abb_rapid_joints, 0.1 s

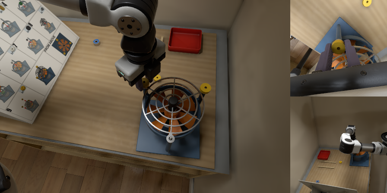R joints -29 110 89 131 74 78 -147, 522 -221 189, 0 0 -100, 72 -69 0, 26. Torso joints 676. Base. Camera 274 -255 605, 44 7 -90, 2 -100 -6
MoveAbsJ [-28.9,109.8,89.0,131.0,74.5,78.0,-146.9], vmax, fine, tool0;
g_MoveTo 26.0;
Set_torso [675.6];
Set_base [0.0,0.0,0.0];

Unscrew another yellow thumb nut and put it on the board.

MoveAbsJ [-29.0,111.1,89.6,130.7,73.1,76.8,-158.6], vmax, fine, tool0;
g_MoveTo 0.0;
Set_base [0.1,0.0,0.0];
